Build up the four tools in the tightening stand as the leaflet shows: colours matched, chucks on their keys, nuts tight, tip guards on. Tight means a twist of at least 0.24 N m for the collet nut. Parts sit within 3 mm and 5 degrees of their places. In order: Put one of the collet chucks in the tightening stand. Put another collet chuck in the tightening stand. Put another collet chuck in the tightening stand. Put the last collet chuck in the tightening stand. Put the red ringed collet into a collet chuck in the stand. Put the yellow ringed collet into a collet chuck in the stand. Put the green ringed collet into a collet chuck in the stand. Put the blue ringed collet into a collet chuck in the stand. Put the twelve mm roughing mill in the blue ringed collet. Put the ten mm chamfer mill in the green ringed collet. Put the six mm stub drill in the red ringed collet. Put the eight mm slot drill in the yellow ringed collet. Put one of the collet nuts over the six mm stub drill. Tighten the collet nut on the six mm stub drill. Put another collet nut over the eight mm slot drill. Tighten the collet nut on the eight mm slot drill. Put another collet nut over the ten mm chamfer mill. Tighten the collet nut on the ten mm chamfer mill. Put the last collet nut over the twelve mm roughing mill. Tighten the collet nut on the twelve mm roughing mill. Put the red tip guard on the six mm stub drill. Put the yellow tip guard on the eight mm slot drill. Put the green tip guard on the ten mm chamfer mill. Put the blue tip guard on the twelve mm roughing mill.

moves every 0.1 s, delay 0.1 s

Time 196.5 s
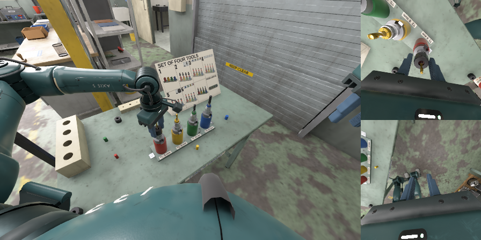C546 R598557303500600500595500469031e632526240 L478599329500600500454500411039e404537313 E512546

hold
hold
hold
hold
L500500501500519500500
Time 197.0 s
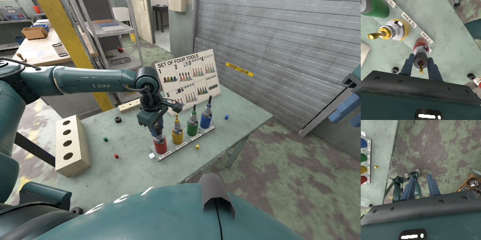C546 R598557303500600500595500469031e632526240 L478599329500600500454500411034e404537313 E512546

L500500501500538500500
L500500501500549500500
L500501500500553500500e500498500
L500500500500556500500e500497500
